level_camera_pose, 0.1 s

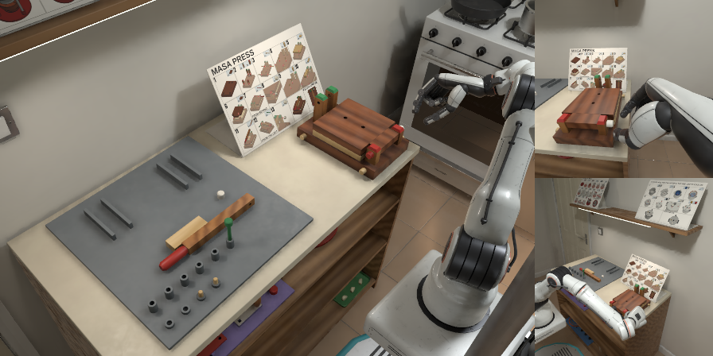R 497 938 1230, -60 76 -23, -56 -19 81, 15, tips 21 40 177, 22 92 178, 9 62 106, -14 57 94, -30 56 85. Base. Camera 1070, 0 71 71, 100 -1 0
R624734557440576477444481581015t500500500i500500500m500500500r500500500l500500500 B500500500

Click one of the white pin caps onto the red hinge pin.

R624736557434572477441470575015i500501500l500500501
